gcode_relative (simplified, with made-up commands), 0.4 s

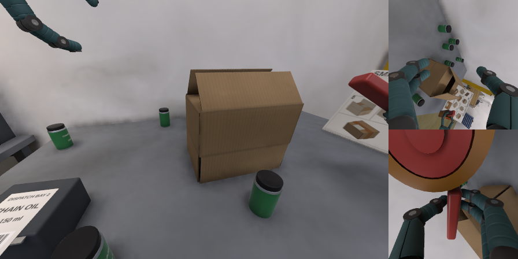R 443 -398 992, 95 1 -30, -27 49 -83, 16, tips 0 -16 145, 12 18 147, -12 16 146. L 521 217 1144, 72 -36 -60, 54 -26 80, 86, tips 0 52 146, 12 -51 147, -12 -51 146. Base. Head 0 26. Camera 200 0 1070, 90 0 -44, 0 -100 0

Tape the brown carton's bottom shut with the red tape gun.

T1 G91 G1 X9.1 Y2.4 Z4.6 A4.5 B0.7 C-1.5 S1.5
T2 G91 G1 X0.0 Y0.0 Z0.0 A0.0 B0.0 C0.0 S86.3
